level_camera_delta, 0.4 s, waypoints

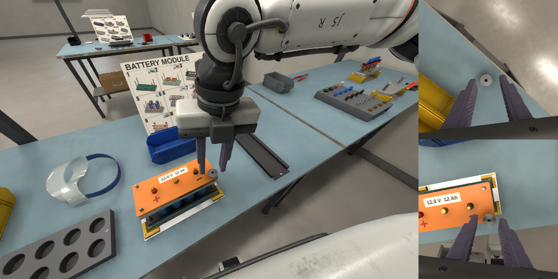R 7 280 188, -4 100 -2, 99 4 16, 38. L -745 380 85, 0 100 0, -98 0 20, 41. Base. Camera 426, 0 71 70, 100 0 0

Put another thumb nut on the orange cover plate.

R501505501502494496500 L500500500 B500500500
